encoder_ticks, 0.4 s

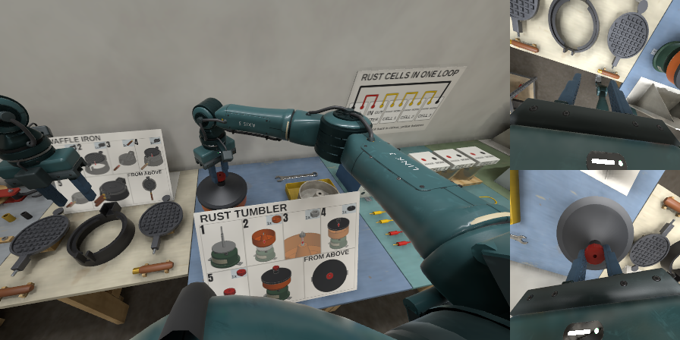R joints 86 10 -89 64 -94 88 -155, 553 -33 222, 1 0 -100, -49 87 -1, 31. L joints 116 51 -121 91 -74 80 34, 499 306 286, 0 0 -100, -1 -100 0, 50. Torso joints 462. Base. Head -16 41. Camera 110 -23 618, 73 -21 -66, -27 -96 0
3031,2162,1033,2775,980,3054,279,31,3370,2625,672,3084,1209,2955,2437,50,462,0,0,2048,1867,2514

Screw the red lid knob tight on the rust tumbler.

3026,2163,1041,2775,974,3058,765,1,3370,2625,672,3085,1209,2955,2437,50,462,0,0,2048,1867,2513
